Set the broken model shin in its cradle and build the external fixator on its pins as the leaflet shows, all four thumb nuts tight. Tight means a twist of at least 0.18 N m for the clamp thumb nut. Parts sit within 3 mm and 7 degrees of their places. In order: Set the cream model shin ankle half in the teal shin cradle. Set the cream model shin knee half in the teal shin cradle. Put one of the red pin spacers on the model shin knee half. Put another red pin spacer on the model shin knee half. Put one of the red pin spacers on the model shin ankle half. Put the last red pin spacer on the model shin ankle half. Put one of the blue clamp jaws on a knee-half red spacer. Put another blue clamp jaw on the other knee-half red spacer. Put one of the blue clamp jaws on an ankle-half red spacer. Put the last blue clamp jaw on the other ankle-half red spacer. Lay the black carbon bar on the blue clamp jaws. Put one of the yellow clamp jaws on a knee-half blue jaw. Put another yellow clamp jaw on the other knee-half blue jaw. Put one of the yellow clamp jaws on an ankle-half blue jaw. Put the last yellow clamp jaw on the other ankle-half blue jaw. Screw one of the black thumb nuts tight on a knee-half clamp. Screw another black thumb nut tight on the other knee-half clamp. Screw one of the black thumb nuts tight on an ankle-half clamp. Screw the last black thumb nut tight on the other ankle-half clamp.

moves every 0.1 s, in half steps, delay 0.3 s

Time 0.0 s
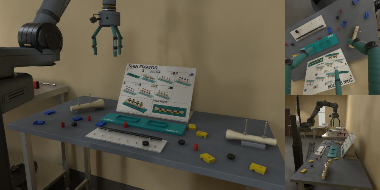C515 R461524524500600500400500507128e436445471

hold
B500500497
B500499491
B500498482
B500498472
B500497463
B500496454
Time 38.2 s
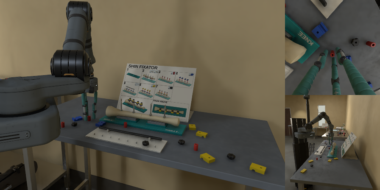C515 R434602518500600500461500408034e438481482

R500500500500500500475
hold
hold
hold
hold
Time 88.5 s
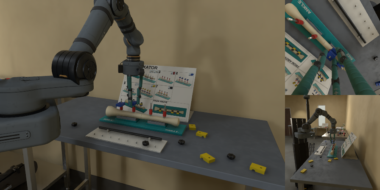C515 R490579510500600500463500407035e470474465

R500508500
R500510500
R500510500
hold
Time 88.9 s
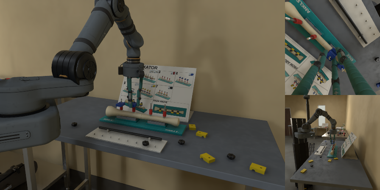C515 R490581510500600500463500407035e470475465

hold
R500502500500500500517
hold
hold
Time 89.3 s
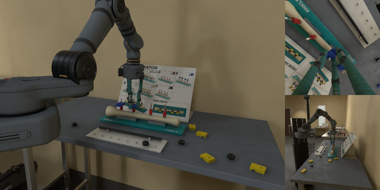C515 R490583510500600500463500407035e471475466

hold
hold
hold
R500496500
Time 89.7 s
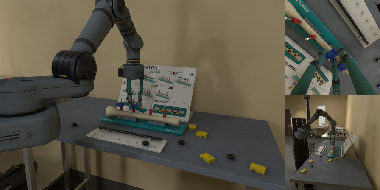C515 R490583510500600500463500407052e471475466

R500480500
R498462499
R490452499
R475452498500502500500
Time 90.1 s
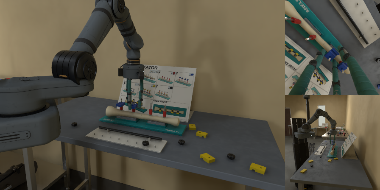C515 R490581510500600500463500407052e470475465

R446460498498510499500
R418474497498516499500
R399488496500524500500
R394496494499532502500
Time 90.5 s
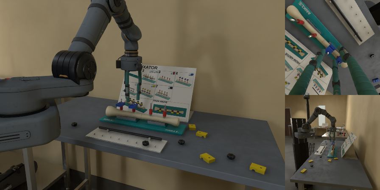C515 R485571510500600501460501408052e465469461

R394500494499534502500
R393502496499534502500
R389502495497534501500
R392504494497536501500
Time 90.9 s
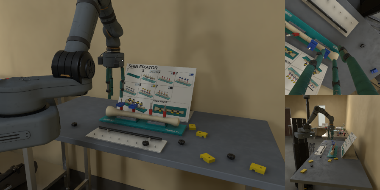C515 R462570509500600501441501419052e453464459

R392506494499536502500
R392508494499534502500
R394510494499534502500
R394512494500536500500
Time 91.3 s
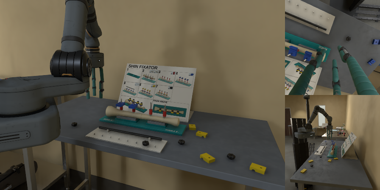C515 R438571508500600500422500438052e441462460

R396512495500536500500
R396514495499534502500
R398518496501534503500
R398524496501534503500
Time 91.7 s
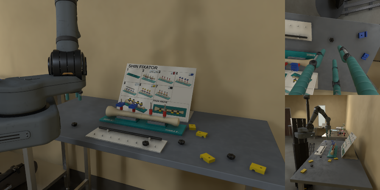C515 R415573507501600500408501461052e429462463

R398530494499534502500
R400536494500534500500
R410548496502530501500
R425554497501522503500e445540525
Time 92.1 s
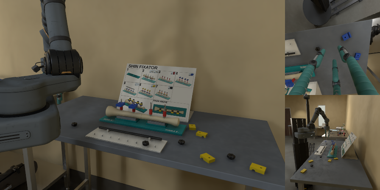C515 R392578506500600500401500485052e415465468

R452552498501514503500e461536520
R475546500
R489532500501502503500
R497518501
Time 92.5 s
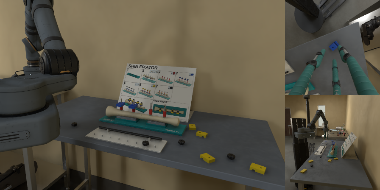C515 R376589505501600500400501503052e401472474

R502506501
hold
R500500500
hold
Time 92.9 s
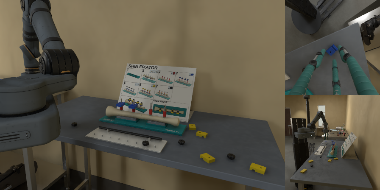C515 R375594505500600500400500504052e399475476

R500502500
R501516503
R501532503
R499540502
R500538500
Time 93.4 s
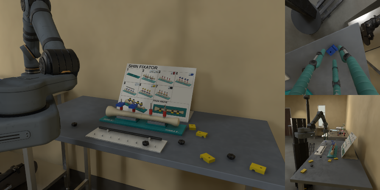C515 R375596505500600500400500504052e398476476

R500526500500500500500
R500514500
R500506500
hold
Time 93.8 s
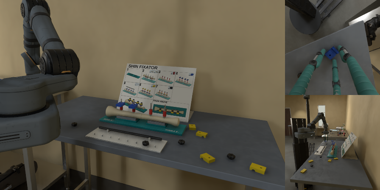C515 R375603505500600500400500504052e396481480

hold
R500500500500500500475
hold
hold
hold
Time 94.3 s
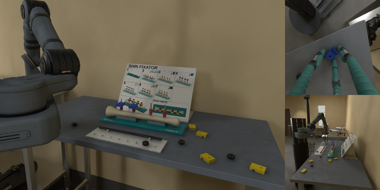C515 R375604505500600500400500504052e396481480

hold
hold
hold
hold
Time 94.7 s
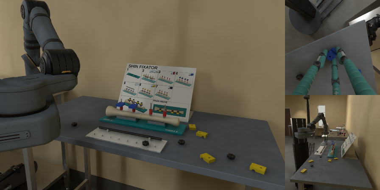C515 R375604505500600500400500504036e396481480

hold
hold
R500480500
R504458499
R520438498500496500500
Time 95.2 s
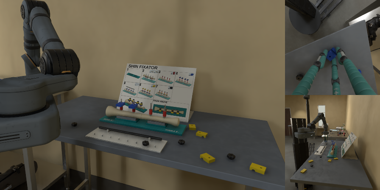C515 R375604505500600500400500504035e396481480

R539430499500492500500
R559430500498486499500
R579440498499480497500
R592450499499474497500
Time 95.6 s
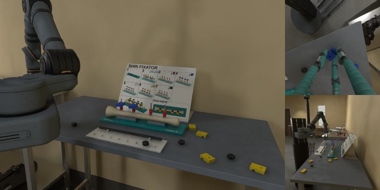C515 R379592505499600501400499501035e403473474

R601460497498470499500
R606468499498468499500
R608472500498470499500
R606476499499470497500
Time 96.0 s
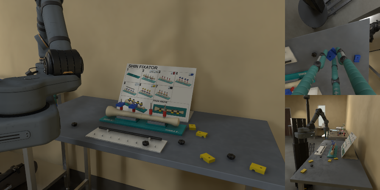C515 R398580505500600500402500482035e418465467

R609480498501470498500
R607486498501470498500
R607488498498470499500
R607488498498468499500
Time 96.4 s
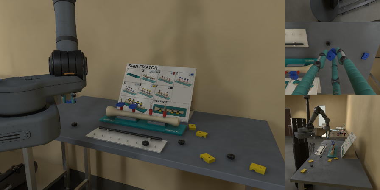C515 R421575504500600500408500460035e433462461

R609490498501468498500
R609492498501470498500
R609492498501470498500
R609494498501468498500
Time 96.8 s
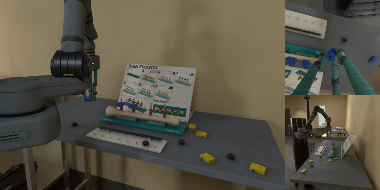C515 R445572504499600500420499440035e446462457

R609496498501468498500
R610496496501470498500
R610494496501470498500
R609496498501472498500
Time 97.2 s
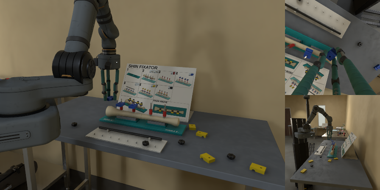C515 R469571503499600500437500423035e458464456

R611498499501474498500
R606498499501478498500
R598500499501482498500
R579502498501488498500
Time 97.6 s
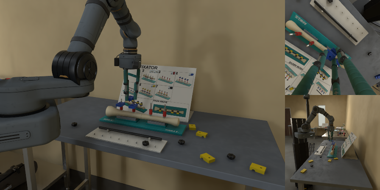C515 R493570502499600500454500411035e470468456

R555504500
R527508501
R506510500
R498506499
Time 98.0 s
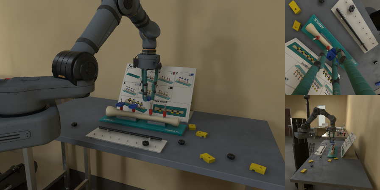C515 R510571502499600500463500407035e479474457

R498502499
hold
hold
hold
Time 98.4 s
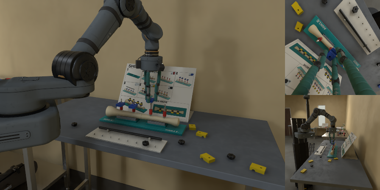C515 R511572502500600500462500407035e480475458

R500502500500502500500
R500506500499504502500
R500508500
R500506500
R500506500
R498506499
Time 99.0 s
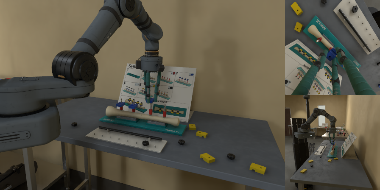C515 R511573502499600500461500408035e481475458

R498506499
R500506500
R500508500
R500510500
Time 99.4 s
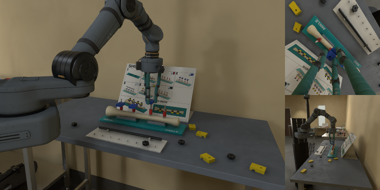C515 R511574502499600500461500408035e481476458

R500510500
R500510500
R500510500
R500510500
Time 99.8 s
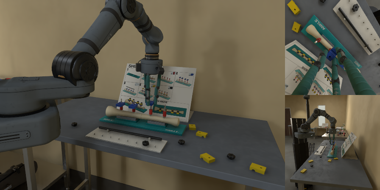C515 R511576502499600500461500408035e481476459

R500510500
R500510500
R500510500
R500510500
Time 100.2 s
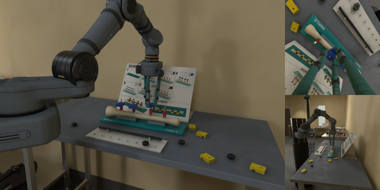C515 R511578502499600500461500408035e482477459

R500508500
R500508500
R500510500
R500510500
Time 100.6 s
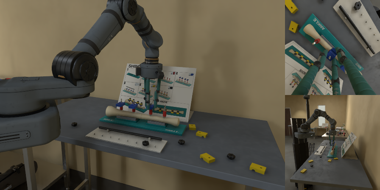C515 R511581502499600500461500408035e482478460

hold
hold
hold
R500500500500500500517
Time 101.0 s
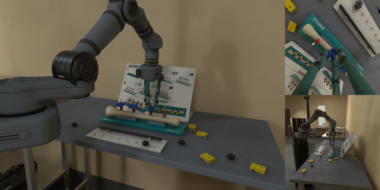C515 R511583502499600500461500408035e482479460

hold
hold
hold
hold
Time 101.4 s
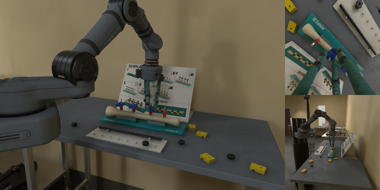C515 R511583502499600500461500408037e482479460

hold
R500490500
R501470498
R494456500
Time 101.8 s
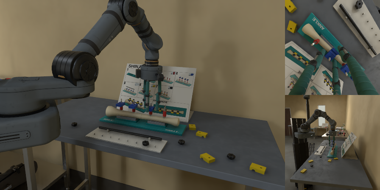C515 R511583502499600500461500408052e482479460

R481450506
R455456514500496500500
R421470525500492500500
R394484530498488499500
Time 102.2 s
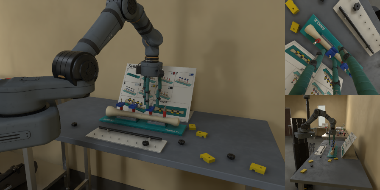C515 R510576502499600500461500408052e480475458

R379492536498482499500
R374498538500478500500
R372502538499476502500
R375502536499476502500
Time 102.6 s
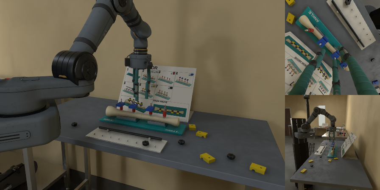C515 R492570507500600500468500405052e467469460

R373504536499476502500
R373506536500476500500
R373506536500476500500
R375506536499476502500
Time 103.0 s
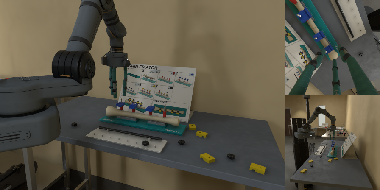C515 R464570516500600500485500401052e453468466

R374510538499476502500
R376512539502476501500
R372516538502476501500
R373518536501476503500
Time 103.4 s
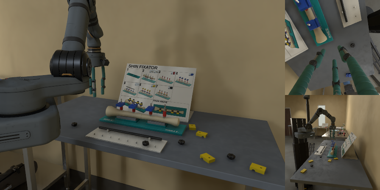C515 R436571524500600500503500400052e438470474

R375522536501476503500
R378528538500478500500
R377534535502478501500
R385540531502480501500
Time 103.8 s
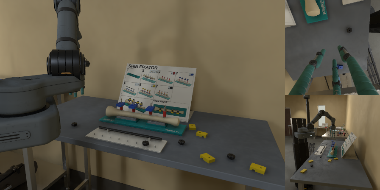C515 R409575532500600500522500402052e421476483

R403548529502484501500
R430552524502490501500
R458550517
R481540510503498503500
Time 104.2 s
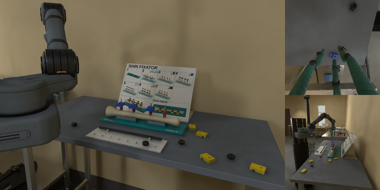C515 R383583539501600499537499407052e403487492

R495526507
R501514503
hold
R500502500500500500500
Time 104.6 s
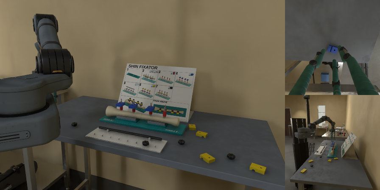C515 R374593542500600499540499408052e398493496

R500500500
hold
R503508499
R501524498
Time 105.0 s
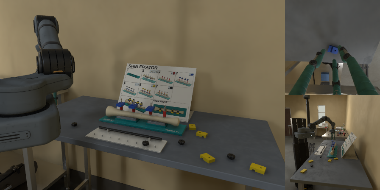C515 R374594543500600500540500408052e398494496

R500538500
R499540502
R500532500
R500520500
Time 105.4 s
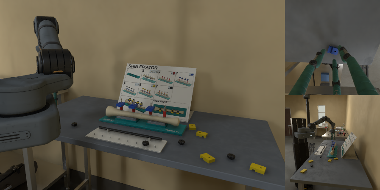C515 R374598542500600500540500408052e398496497

R500510500
hold
hold
R500500500
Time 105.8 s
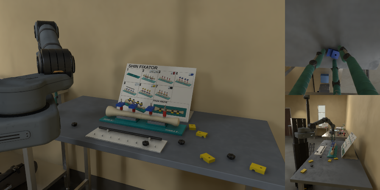C515 R374604542500600500540500408052e397499498

R500500500500500500475
hold
hold
hold
hold
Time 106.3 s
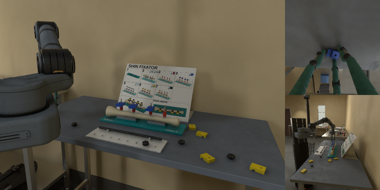C515 R374604543500600500540500408046e397499498

hold
hold
hold
hold
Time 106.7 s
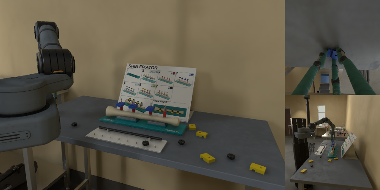C515 R374604543500600500540500408036e397499498

hold
R502480501
R505458498500502500500
R519440494500508500500
R536432487500514500500
R560434481498524499500
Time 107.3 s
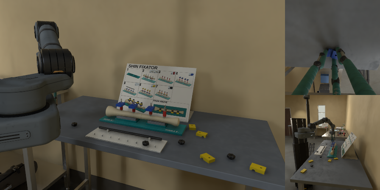C515 R375601543500600500540500408035e398496497

R579442475498538499500
R600450470498556499500
R614456466498570499500
R623464465498574499500
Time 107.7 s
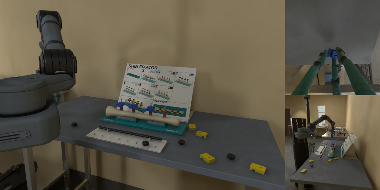C515 R384587539500600501526501403035e408485490

R625470464498576499500
R625476464497576501500
R623480463498574499500
R624484461498574499500
